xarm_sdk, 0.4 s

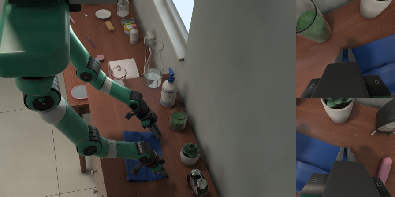R 429 -124 967, 47 12 -88, 24 -97 0, 11. L 433 78 967, 47 -13 -87, -27 -96 0, 15. Base. Camera 141 -1002 2420, 14 66 -74, 99 -14 7
right.set_servo_cartesian([428.8, -123.6, 967.2, -179.8, -29.0, 14.0])
right.set_gripper_position(115)
left.set_servo_cartesian([432.8, 78.2, 967.0, -180.0, -29.0, -15.6])
left.set_gripper_position(160)
base.move(0.0, 0.0, 0.0)

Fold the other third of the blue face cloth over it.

right.set_servo_cartesian([424.4, -115.6, 965.2, -180.1, -28.6, 14.2])
right.set_gripper_position(35)
left.set_servo_cartesian([427.3, 70.9, 965.1, -179.7, -28.6, -15.7])
left.set_gripper_position(83)
base.move(-0.1, 0.1, 0.0)
